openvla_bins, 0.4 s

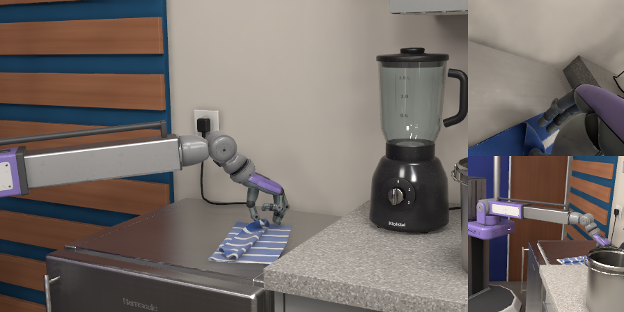R 85 158 1693, 7 98 19, 95 -12 28, 29, tips 15 25 122, 24 70 123, 6 70 123, -8 32 78, -18 32 70. Camera 1332, -2 -98 -18

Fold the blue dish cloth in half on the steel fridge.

128 121 127 128 128 128 81 128 128 128 128 128 128 128 128 128 128 128 128 128 128 128
